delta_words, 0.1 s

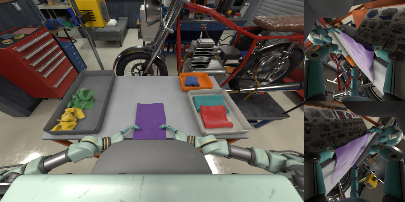R 52 577 189, -83 47 30, -44 -88 16, 89, tips 0 -52 147, 46 26 147, -45 26 147. L -78 576 186, 83 47 31, -44 88 -16, 89, tips 0 52 147, 46 -26 147, -45 -26 147. Base. Head 0 52. Camera 1487, 0 79 61, 100 0 0

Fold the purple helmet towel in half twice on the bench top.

R right 3 down 5 near 2 close 23t500513500i490494500m510494500 L left 4 down 5 near 1 close 23t500487500i490506500m510506500 B500500500 E500500
